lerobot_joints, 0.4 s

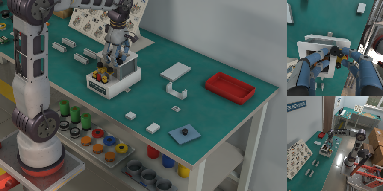R joints 4 0 112 4 69 166, 716 -8 154, -2 7 -100, -99 -14 1, 34, tips 18 -25 147, 18 25 146, -18 25 147, -18 -25 147. Torso joints 156. Base. Camera -389 -1053 1100, 62 51 -59, 64 -76 2
{"j1.pos": 3.7, "j2.pos": 0.2, "j3.pos": 112.1, "j4.pos": 4.3, "j5.pos": 69.0, "j6.pos": 166.5, "grip.pos": 27, "thumb_x.pos": 18.1, "thumb_y.pos": -24.8, "thumb_z.pos": 147.0, "index_x.pos": 18.4, "index_y.pos": 25.0, "index_z.pos": 146.4, "middle_x.pos": -18.4, "middle_y.pos": 24.6, "middle_z.pos": 146.6, "ring_x.pos": -18.4, "ring_y.pos": -24.6, "ring_z.pos": 146.7, "t1.pos": 155.5, "forward.pos": 0.0, "left.pos": 0.0, "turn_left.pos": 0.0}

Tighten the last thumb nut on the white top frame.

{"j1.pos": 3.6, "j2.pos": 0.1, "j3.pos": 112.2, "j4.pos": 3.9, "j5.pos": 69.9, "j6.pos": 153.2, "grip.pos": 27, "thumb_x.pos": 18.1, "thumb_y.pos": -25.3, "thumb_z.pos": 146.4, "index_x.pos": 18.4, "index_y.pos": 25.7, "index_z.pos": 146.4, "middle_x.pos": -18.4, "middle_y.pos": 25.0, "middle_z.pos": 146.7, "ring_x.pos": -18.4, "ring_y.pos": -25.0, "ring_z.pos": 146.7, "t1.pos": 155.5, "forward.pos": 0.0, "left.pos": -0.1, "turn_left.pos": 0.0}
